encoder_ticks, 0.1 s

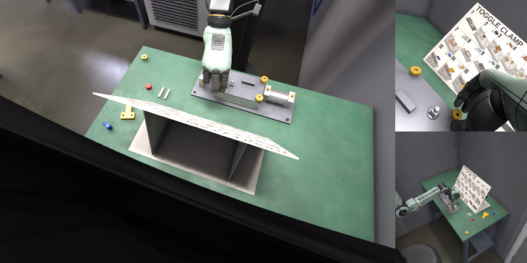R joints -3 0 97 6 -59 -11, 584 64 906, 3 0 -100, 98 21 3, 24, tips 19 34 149, 31 78 150, 8 78 150, -13 48 79. Torso joints 817. Base. Camera 978 136 1405, -37 -14 -92, -33 94 -1
2015,2050,3156,2121,1372,1927,24,19,34,149,31,78,150,8,78,150,-13,48,79,817,0,0,2048

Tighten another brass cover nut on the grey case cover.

2052,2065,3138,2223,1347,1768,24,19,34,149,31,78,150,8,78,150,-13,49,79,817,0,0,2048
